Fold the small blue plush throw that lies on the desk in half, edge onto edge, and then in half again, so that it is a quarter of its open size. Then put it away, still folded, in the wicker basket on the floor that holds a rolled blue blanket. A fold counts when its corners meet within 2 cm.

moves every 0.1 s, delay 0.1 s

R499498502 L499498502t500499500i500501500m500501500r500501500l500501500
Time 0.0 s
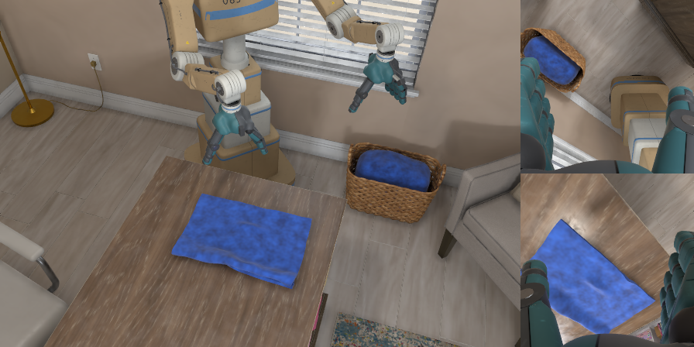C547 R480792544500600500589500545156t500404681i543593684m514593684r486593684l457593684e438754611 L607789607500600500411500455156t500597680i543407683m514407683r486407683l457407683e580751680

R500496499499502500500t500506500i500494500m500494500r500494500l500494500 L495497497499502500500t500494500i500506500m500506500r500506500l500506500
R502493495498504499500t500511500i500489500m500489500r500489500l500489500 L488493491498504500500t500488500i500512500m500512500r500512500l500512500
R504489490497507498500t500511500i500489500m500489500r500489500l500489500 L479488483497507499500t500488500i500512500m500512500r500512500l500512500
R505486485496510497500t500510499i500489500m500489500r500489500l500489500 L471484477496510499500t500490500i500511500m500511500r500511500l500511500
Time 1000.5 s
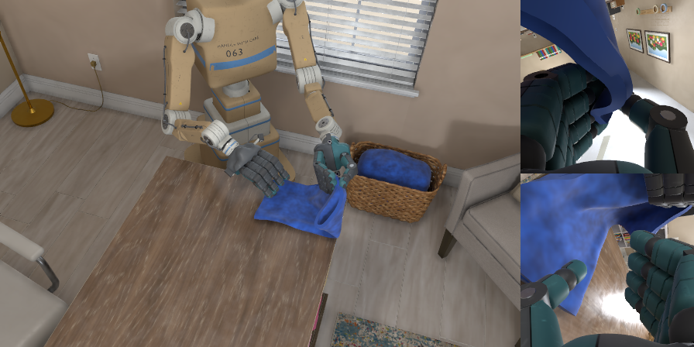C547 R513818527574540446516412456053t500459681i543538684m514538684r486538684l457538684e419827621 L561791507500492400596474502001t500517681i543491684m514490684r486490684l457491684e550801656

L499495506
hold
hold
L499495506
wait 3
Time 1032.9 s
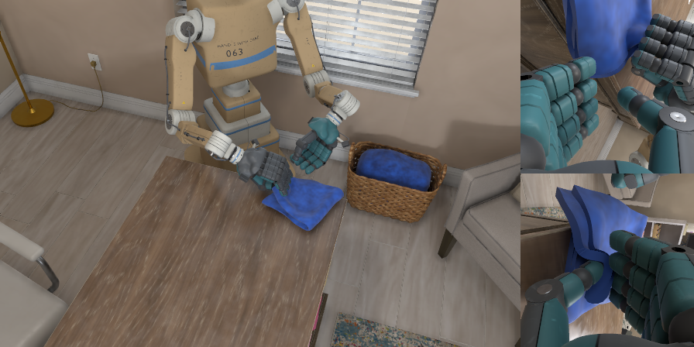C547 R521830539582553479550415484003t500483680i543512683m514512683r486512683l457512683e424824617 L539828569436557448455418464026t500527680i543476683m514476683r486476683l457476683e562822677

Rt500504500i500496500m500496500r500496500l500496500
Rt500505500i500495500m500495500r500495500l500495500
Rt500501500i500495500m500495500r500495500l500495500
Ri500494499m500494499r500499499l500494499
Rt500506498i500497499m500497499r500497499l500497499
Rt500516493i500494497m500494497r500494497l500494497
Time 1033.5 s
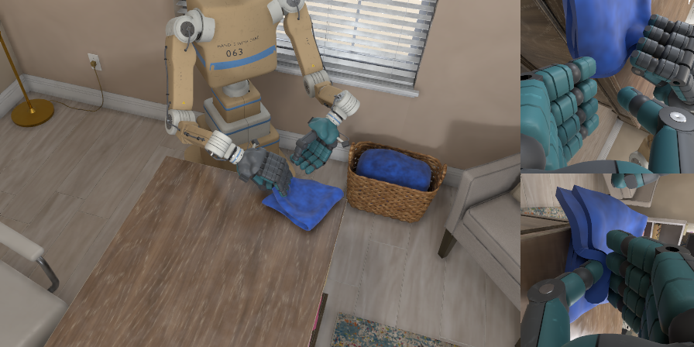C547 R522830539582553479550415485000t500483681i543508684m514508684r486508684l457508684e424824617 L539828569436557448455418464026t500527680i543476683m514476683r486476683l457476683e562822677

Rt500525488i500490495m500490495r500490495l500490495
Rt500528487i500489495m500489495r500489495l500489495
Rt500527487
R499500502
R498501502
R498501502
R499500502
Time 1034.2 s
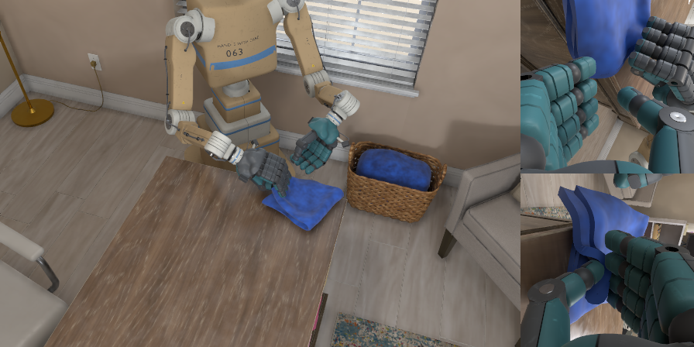C547 R521831539582553479550415485000t500483681i543508684m514508684r486508684l457508684e423824617 L539828569436557448455418464026t500527680i543476683m514476683r486476683l457476683e562822677

R499500502
hold
hold
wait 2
R503499500501500501500
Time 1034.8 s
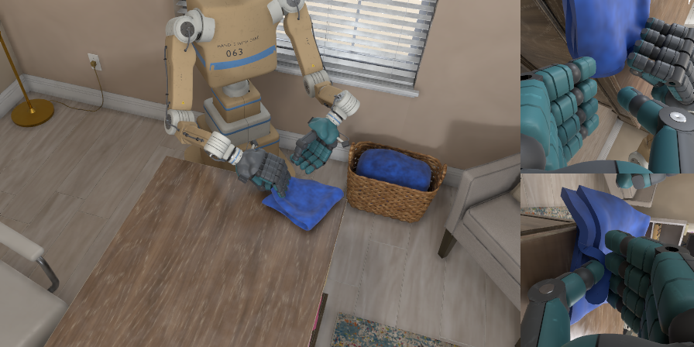C547 R521831540582553479550415485000t500484681i543508684m514508684r486508684l457508684e423825618 L539828569436557448455418464026t500527680i543476683m514476683r486476683l457476683e562822677

R506498498501500502500
R507498496500500503500
R506498496500500503500
R506498497501500503500
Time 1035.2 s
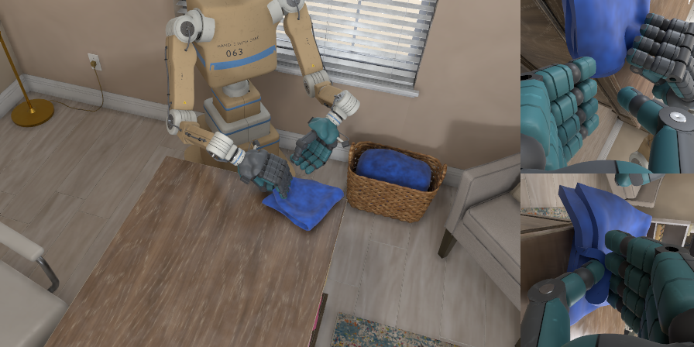C547 R523831538581555480553417484000t500484681i543508684m514508684r486508684l457508684e427823616 L539828569437557448455418464026t500527680i543476683m514476683r486476683l457476683e562822677

R506498497501501503500
R505500498
R503503499
R501503499
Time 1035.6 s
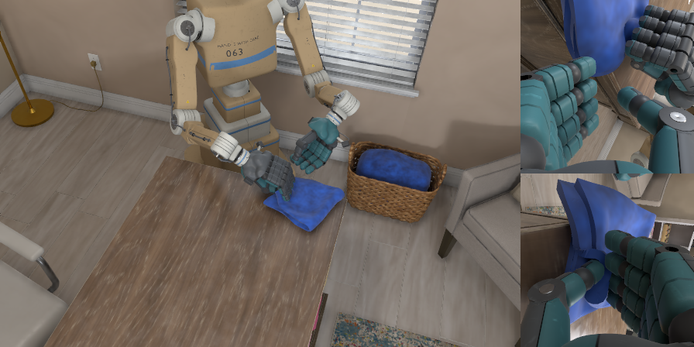C547 R525832536579558480556419482000t500484681i543508684m514508684r486508684l457508684e430821614 L539828569437557448455418464026t500527680i543476683m514476683r486476683l457476683e562822677

R500504499
R499502497
R498501494500499501500
R497501492
